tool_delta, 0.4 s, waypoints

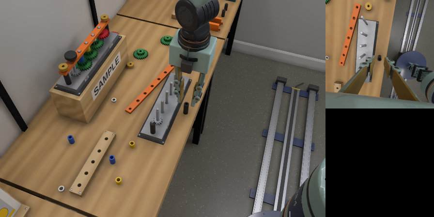R 86 791 683, -1 100 0, 94 1 -35, 36. Camera 878, 0 78 62, 100 0 0

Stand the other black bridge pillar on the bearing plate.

R499499536499500500500
